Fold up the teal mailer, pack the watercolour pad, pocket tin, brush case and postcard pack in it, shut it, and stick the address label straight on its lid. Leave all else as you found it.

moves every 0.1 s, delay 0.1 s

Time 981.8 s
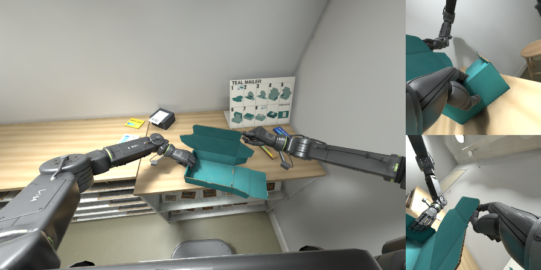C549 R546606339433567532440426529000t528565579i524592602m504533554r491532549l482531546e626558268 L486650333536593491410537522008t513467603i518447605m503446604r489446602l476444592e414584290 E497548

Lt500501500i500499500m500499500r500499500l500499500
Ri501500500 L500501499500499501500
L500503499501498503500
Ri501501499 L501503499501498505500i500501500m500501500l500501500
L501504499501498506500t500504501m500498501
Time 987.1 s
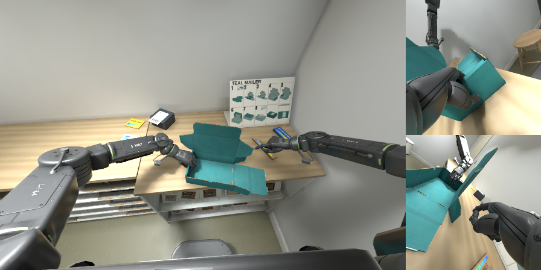C549 R581640347475596510411473537000t528565579i525592602m504533554r491532549l482531546e620559279 L486653333520598495404521521004t513465603i517449604m503449604r489449601l477449592e414580292 E497548

R478531508497499491500 L499499499499500497500
R478524506498500493500
R483516504 L499499499500500498500
R490509501 Lt501479489i500516493l501503499
hold
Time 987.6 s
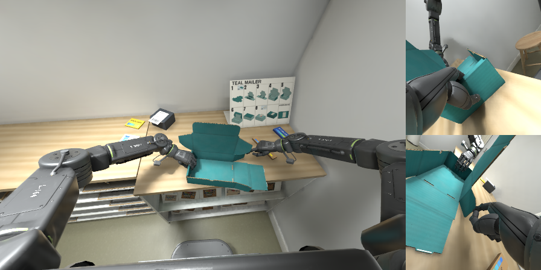C549 R574651350484598506409482538000t528565579i525592602m504533554r491532549l482531546e615563286 L486653333523597495405523521004t513465603i516449605m503449604r489449601l477450592e414581292 E497548

hold
L500499498500500499500
hold
Lt500479490i501517493l501501500
R501499499 L499499497
R504499499 L499499495
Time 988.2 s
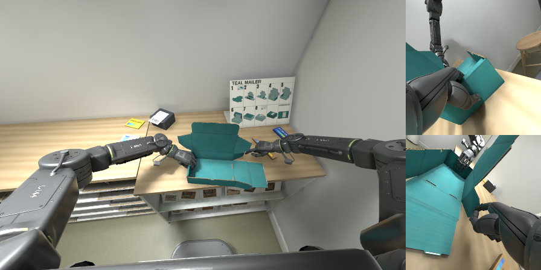C549 R574651350484598507409482538000t528565579i525592602m504533554r491532549l482531546e614563286 L487653333523597495405524521004t513465603i516449605m503450604r489449601l477450592e414581292 E497548

R507499500500499500500 L500499491
R509499500500498500500 L501499489
R506499503500494500500 L501500487
R503500506500490500500 L501500486
R500501507500489499500 L501500487
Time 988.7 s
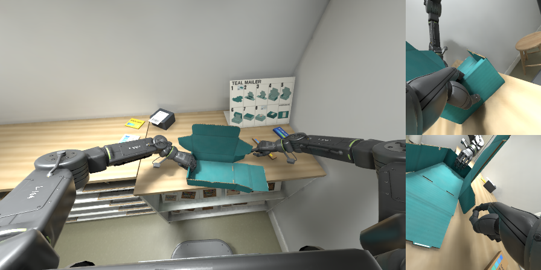C549 R577651351483598506407482533000t528565579i525592602m504533554r491532549l482531546e613564287 L487653329523597495405524521004t513465603i517449605m503449604r489449601l477450592e412581291 E497548

R499501506500490499500 L501500490
L500500494t499479490l500502499
hold
L500500497
R499499499
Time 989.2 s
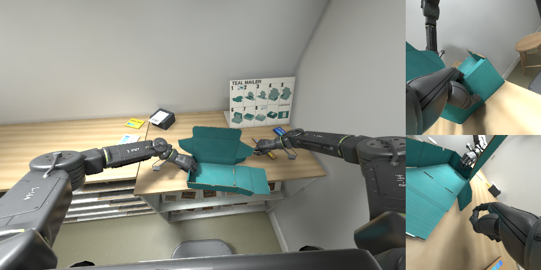C549 R577651353483599504405483525000t528565579i525592602m504533554r491532549l482531546e610565290 L487653327523597495405524521004t513465603i517449605m503449604r489449601l476450591e411580290 E497548

hold
hold
Lt499489496i500509497m500503499l500501500
Lt500501500i500501500m500501500l499500500
Li500499500m500499500r500499500l500499500
Lt500501500i500498500m500498500r500498500l500498500
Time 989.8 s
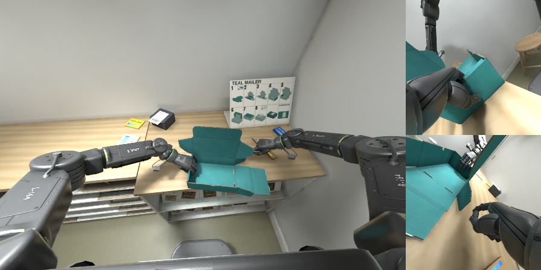C549 R577651353483599504405483525000t528565579i525592602m504533554r491532549l482531546e610566290 L487653327523597495405524521007t513467603i516448605m503449604r489449601l476450592e410580290 E497548

Lt500501500i500498500m500497500r500497500l500498500
Lt500502500i500498500m500497500r500496500l500497500
Lt500513500i500491500m500490500r500491501l500492500
Lt500522500i501484499m500488500r500486501l500487501
Lt500529499i501477498m501481500r500486502l500481500
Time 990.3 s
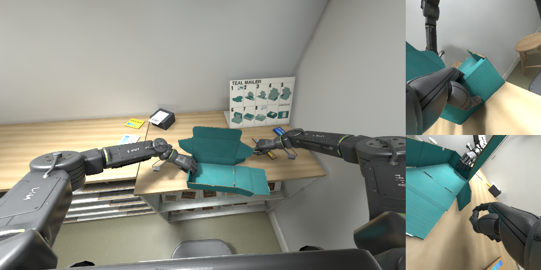C549 R577651353483599504405483525000t528565579i525592602m504533554r491532549l482531546e610566290 L488653327524597495405524521028t513478604i517437605m503439605r489440602l476441592e410581290 E497548

Lt500519500i502479498m500485500r500488501l501487500
Lt500507500i501493500m500488500r500493500
Li500504501m500496500l501497500
Lt500497501i500509502m500502501r500498499
Lm500505501
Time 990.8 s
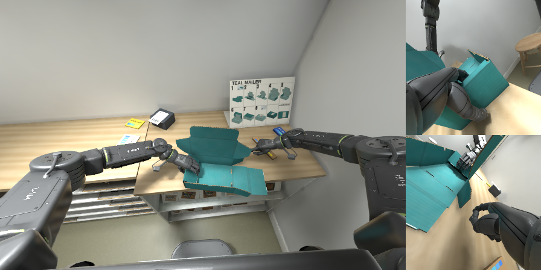C549 R577651353483599504405483525000t528565579i525592602m504533554r491532549l482531546e610566290 L488653327524597495405524521058t513494604i518425605m503424605r489427602l477426592e410581290 E497548

L499497499
L499492499i500503500r500501500
L498488499
L499485499i499503500
L499487499
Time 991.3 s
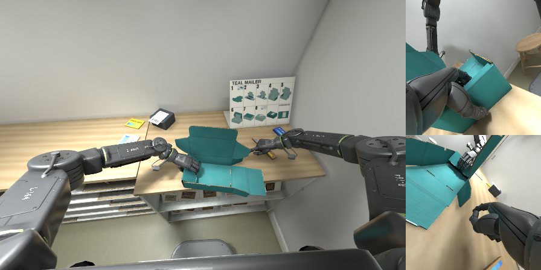C549 R577651353483599504405483525000t528565579i525592602m504533554r491532549l482531546e610565290 L487650327524597495405524521053t513493605i518428605m503428606r489428602l477426592e409579290 E497548

L499491499
hold
hold
Li501500500
hold
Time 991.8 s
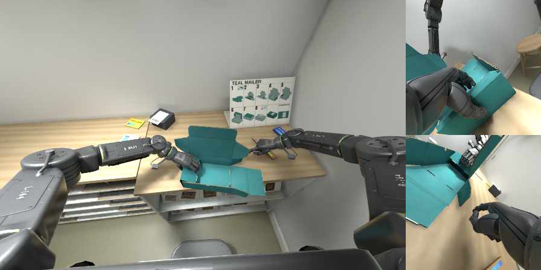C549 R577651353484599504405483525000t528565579i525592602m504533554r491532549l482531546e610565290 L487648327524597495405524521053t513494605i517429606m503428606r489428602l477426592e409578290 E497548

Li501500499
Lt499499499i500500499
hold
L498499499
hold
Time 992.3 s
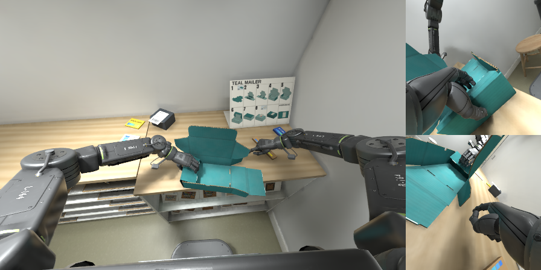C549 R577651353484599504405483525000t528565579i525592602m504533554r491532549l482531546e610565290 L487648327524597495405524521053t512494604i518428605m503428606r489428602l477426592e409578290 E497548

Li500500501
Lt500499501
L499500498t500500501i500500501
hold
R499499497
R498499489
R498499479500500499500 Li500499500r500502500
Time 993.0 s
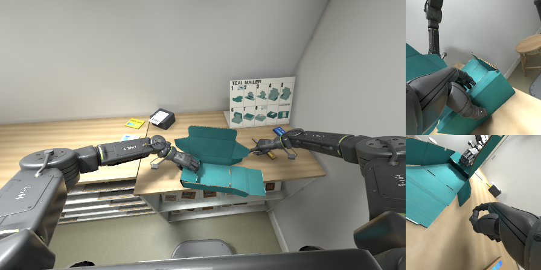C549 R577651352483599504405483525000t528565579i525592602m504533554r491532549l482531546e610565290 L487648327524597495405524521053t512494605i518428606m503428606r489428602l477426592e408578290 E497548

R497500464500500498500 Lt501495500i500502500m500502500r500505500l500505500
R495500452499501497500e526489471 Lt501492500i500503500
R489501446499501496500
R481501445499500496500e522493470 Li500504499m500503499r500502500l500501499
R474503446498500495500e517497474 Lr500502500l500501500
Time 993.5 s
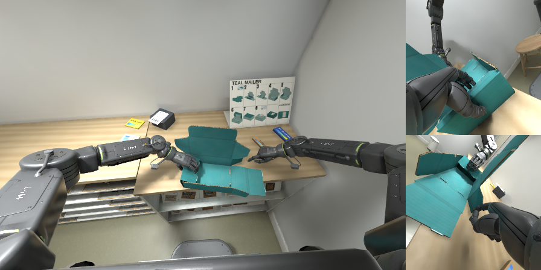C549 R574652335488599504404488526000t528565579i525592602m504533554r491532549l482531546e620560279 L487648327524597495405524521049t513490605i518429606m503429606r489433602l477431592e408578290 E497548

R469504449498499495500e512500480 Lt500497500i500503500l500502500
R461504461498499495500e503501495 Lt499498499i500501500r500502500
R452504474499499496500e492501513 Lt499499499m500501500
R445502487499498496500e483500528 Lt499500499
R442501493499498496500e474497539 Li500500501
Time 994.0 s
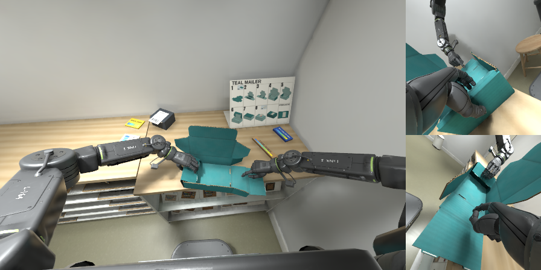C548 R561654321495600501403495525000t528565579i525592602m504533554r491532549l482531546e621560279 L487647327524597495405524521048t512491604i518430605m503430605r489434602l477433592e408578290 E497548

R440502496499498496500e465493547
R441503497499498497500
R448506496499498499500
R460509497e471510526 Lt500500501i500500499
R476511499500500499500e491525504
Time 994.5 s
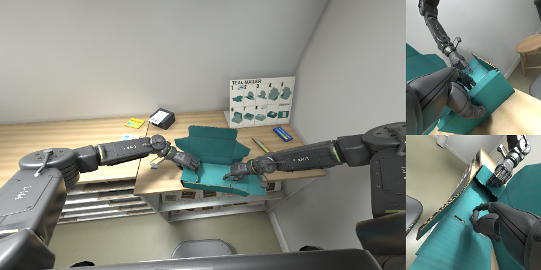C549 R539656319499600500402499522000t528565579i525592602m504533554r491532549l482531546e605556297 L487647327524597495405524521049t512491604i518429606m503430605r489435602l477433592e408577290 E497548

R488512500e503529493
R497510501e502521494
R499508500
hold
hold
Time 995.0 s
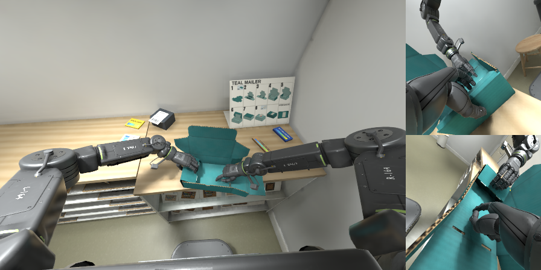C548 R534659320498600500403498522000t528565579i524592602m504533554r491532549l482531546e605564295 L487648327524597495405524521050t512492605i518429605m503431605r489435602l477433592e408578290 E497548

hold
hold
hold
L500500499500500499500
L500500498499501497500
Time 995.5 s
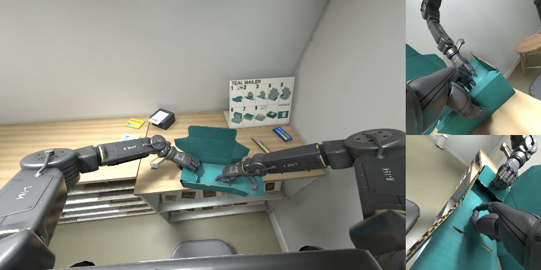C548 R533659320497600500403497523000t528565579i524592602m504533554r491532549l482531546e606564295 L487648327524597495405524521050t512492605i518429605m503431605r489435602l477433592e408578290 E497548

L501501497499501495500
L501502496499501494500
L501503497499501495500
L501506498
L501506499
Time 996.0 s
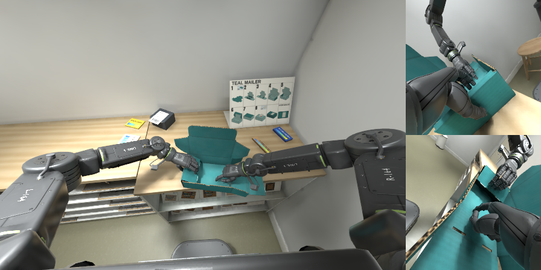C548 R533659320497600500403497523000t528565579i524592602m504533554r491532549l482531546e606564295 L488649326530595493407530522051t512493605i518429605m503431605r489435602l477433592e409581289 E497548

L501505500
hold
L499502499
hold
hold
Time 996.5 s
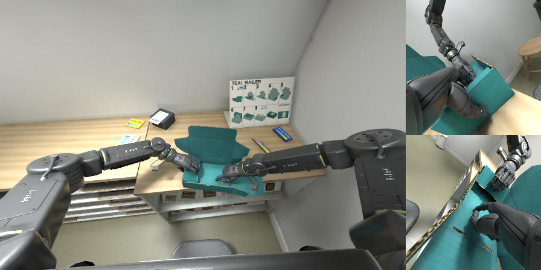C548 R533659320497600500403497523000t528565579i524592602m504533554r491532549l482531546e606564295 L488650326530595493407531522051t512493605i518429605m503431605r489435602l477433592e409582289 E497548

hold
L499502500t501495499i500501500
L498504500t501485498i500506500m500503500r500501500
L497505500500500501500t502474495i500513499m500506499r500503500
L496506500t502471494i500514499m500507499
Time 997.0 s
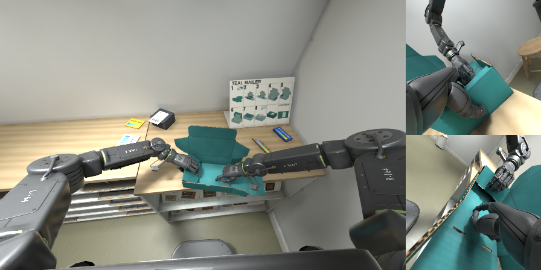C548 R533659320497600500403497523000t528565579i524592602m504533554r491532549l482531546e606564295 L487651326529595493407530522039t512486604i518436605m503435605r489436602l477433592e410582289 E497548

L497506500t503471493i499514498m500509499r500503500l500501500
Ri500501500 L499505499t502480496i500507499m500506500l500505500
L502503498500500500500t501490498i500501500m500502500
L504502498t501496500i500497501m500498501
Lt501499501i500495501m500497501
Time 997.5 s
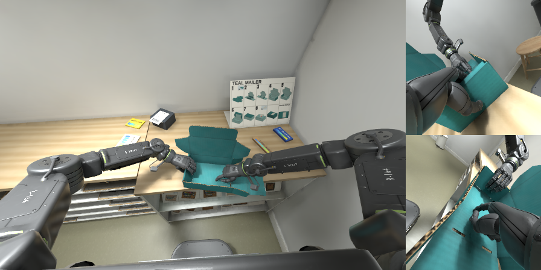C548 R534659320498600500403498523000t528565579i524593602m504533554r491532549l482531546e606564295 L486652326528596493407529521027t512480603i518441605m503440604r489439602l477438592e410582289 E497548

Lt501501501m500497501
Ri500499501 Lt500500501i500497500
R502505501 Lt500499500i500498500m500498500
Lt499500500i500498500
hold
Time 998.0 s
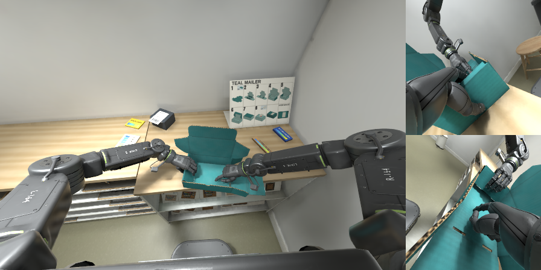C548 R533660320498600500403498522000t528565579i524594602m504533554r491532549l482531546e606564295 L486653326528596493407529521037t513486605i518436605m503437605r489439602l477438592e410582289 E497548

Ri499497501 Li500499500
Lt500496499i500501500
L499502500t501485497i500506499m500503499r500501500
L498504500500500501500t502474493i500512498m500506498r500503500
L498505500t503468490i500516497m500508498
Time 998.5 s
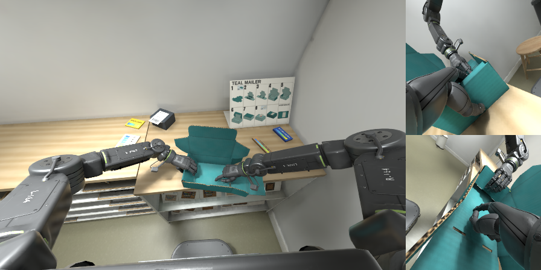C548 R534659320498600500403498522000t528565579i524594602m504533554r491532549l482531546e606564295 L486653326528596493407529521031t513482604i518439605m503439604r489440602l477438592e410583289 E497548

Ri500497501 L498506500t502473491i500512497r500503500
L500506499501500501500t502477493i500509498m500506500r500503500l499505500
L502505499t501487497i500501500m500502501r500502500
Ri500498500 Lt500495499i500497501m500499501
Lt500500501i500494502m500497501
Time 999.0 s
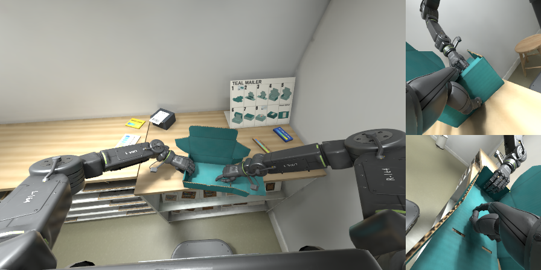C548 R534659320498600500403498523000t528565579i524593602m504533554r491532549l482531546e606564295 L485655327527596494406527521014t513473602i518447603m503445604r489443602l476442592e410583289 E497548

Lt499502501i500495501m500496501
Lt499503501i500496501
Ri500498501 Lt499502500
Ri499496502 Lt499502500i500498500m500498500r500499500
Ri499495503 L500501499
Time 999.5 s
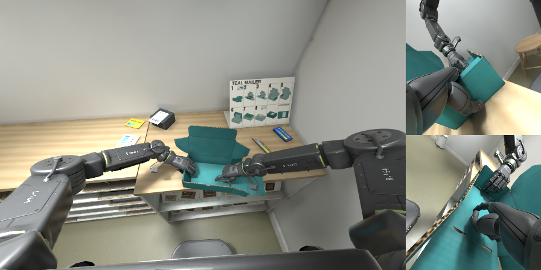C548 R533660320498600500403498522000t528565579i525595600m504533554r491532549l482531546e606564295 L485655327527596494406527521028t512481604i518440605m503441605r489443602l476443592e410583289 E497548

Ri499494503 Lt500501500i500499500
Ri499495502
Ri499494502 Lt500497500i500502500m500501500
Ri499493503 L498501500t501486497i499508498m500504499r500501500
L497502500500500499500t502475493i499514497m500507498r500503500
Ri499493503 L496504500499500498500t503471489i499516496m500508498
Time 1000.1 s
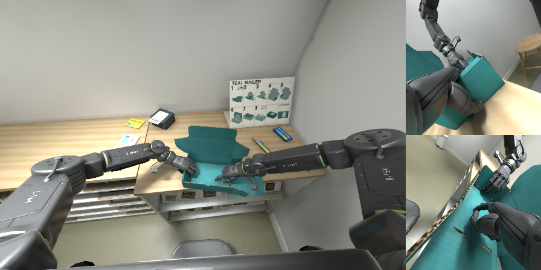C548 R533660320498600500403498522000t528565579i524594601m504533554r491532549l482531546e606564295 L485656327527596494406527522024t512478604i517442604m503442604r489443602l476443592e410584288 E497548

L497504500i500511497r500503499
Lt503478491i500508498m500505499r500503499l501503499
Lt502484495i500502500m500502500l501502500
Lt501490497i500499501m500499501r500500501
Lt501494499i500497501m500497502
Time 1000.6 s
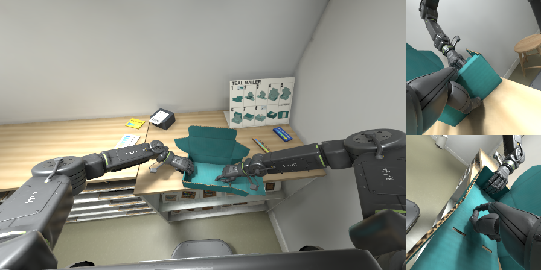C548 R533660320498600501403497523000t528565579i524594602m504533554r491532549l482531546e606564296 L484656327527596494406527522009t513472603i517450603m503450603r489447601l477444592e410584289 E497548

Lt500498500i500496501m500496502l500501500
Lt500501500m500497501l499501500
Lt500502501i500498501
Li500498500m500498500
L499502499t500502500
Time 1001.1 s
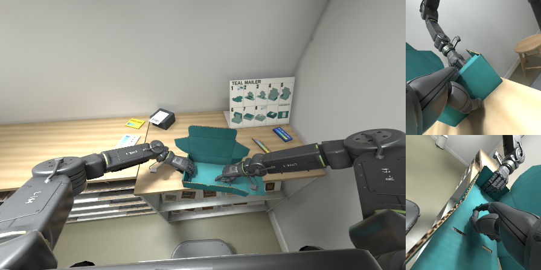C548 R533659320497600500403497523000t528565579i524594602m504533554r491532549l482531546e606564296 L484656327528596494407529522019t512476604i517444605m503445605r489446602l476445592e410584288 E497548

Ri499493502 Lt500501500
Ll501501500
Ri499492502 Lt501498500i500502500m500501500
Ri499491502 L499503499t501494499i500503500m500502500r500501500
L498504500t501493499i500504500l500501500
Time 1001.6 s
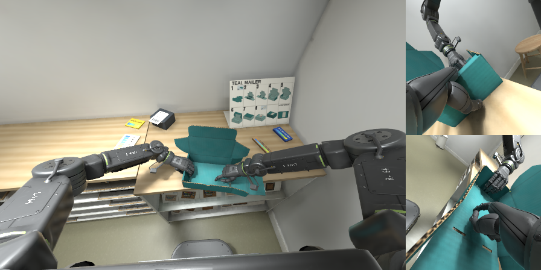C548 R533660320498600500403498522000t528565579i524594601m504533554r491532549l482531546e606564295 L484656327528596494407529522018t513475604i517444605m503445605r489446602l477445592e410585288 E497548

L498505500m500502500
L498506500t500496499
Lt500498500i500501500
Ri499490503 Lt500499500l501501500
Lt499500500i500499500
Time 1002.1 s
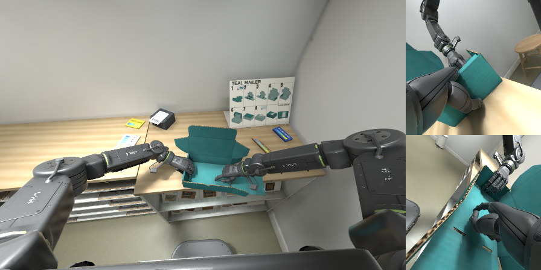C548 R533660320498600500403498523000t528565579i524594600m504533554r491532549l482531546e605565296 L484657327528596494407529522017t513475604i517445605m503446605r489447602l477446592e411585289 E497548

hold
Ri499489504 Lt499500500m500499500
hold
Lt500501500
Ri499488504
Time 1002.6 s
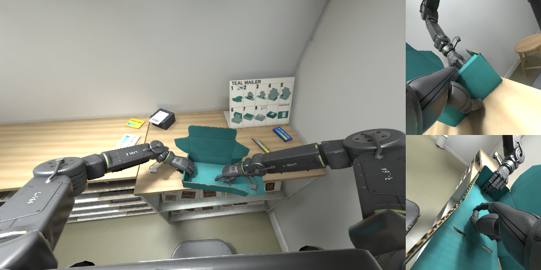C548 R533660320498600500403498523000t528565579i524594601m504533554r491532549l482531546e605565296 L484657327528596494407529522020t512476604i517443605m503445605r489447602l477446592e411585289 E497548

Lt500499500i500501500m500501500
Ri499488505 L496506499t501490497i500506498m500503499r500501500l500501500
Ri499487505 L495506500t502479493i500511497m500506498r500503499
Lt504470486i500516494m501509496r501504499l500502499
Ri499489504 L495505500i500513496m501507498r501504499l500503499
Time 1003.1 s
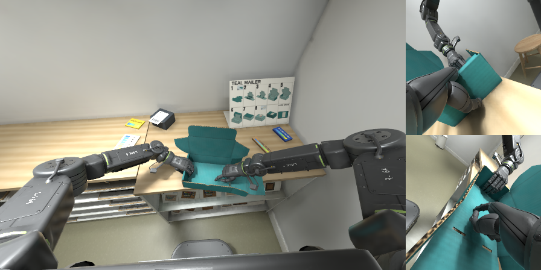C548 R533660320497600501403497523000t528565579i524594602m504533554r491532549l482531546e605565296 L483657327527596494406527522008t513472603i518452603m504452602r490450601l477447592e410585289 E497548

Lm500505499
Ri499488504 Lt503475488i499504499m500501500l501502500
Ri498487504 Lt502478491i499502500l501501500
Ri498486504 Lt501482493i499500500m500499500l501500500
Lt501487496i500499501m500498501
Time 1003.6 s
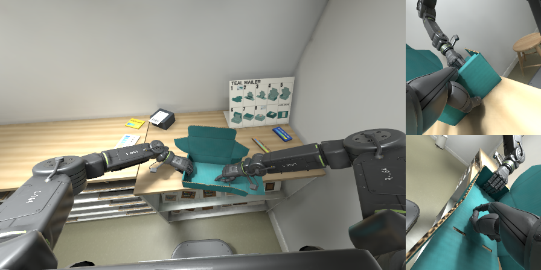C548 R533660320497600501403497523000t528565579i524594602m504533554r491532549l482531546e605565296 L483657328525597495406526523006t513471603i517452603m504453603r490451601l477449591e410584289 E497548

Lt500490497i501497501r499499501
Ri499487503 Lt500492498l500499500
Lt500494498i500498500
Ri499488503
Ri498486503 Li500501500r500501500
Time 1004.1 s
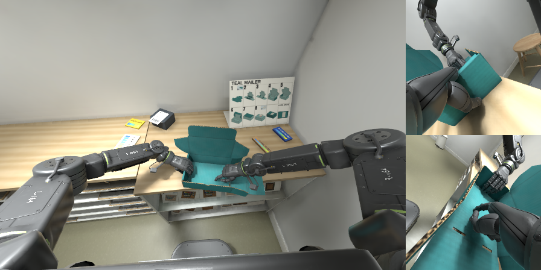C548 R533660320497600501403497523000t528565579i524594601m504533554r491532549l482531546e605565296 L483657327526596494406527522012t513473604i517447605m504450604r489450602l477447591e410584289 E497548

Ri498485503 Lt500489497i500504499m500502499
Lt501480492i500509497m500505497r501503499l501501500
L497506499t503472487i499512495m500507496r501504499l501502500
Ri498486504 Li500510497
Lt503472487i500507498m500505498
Li500505499r500502500l500502500
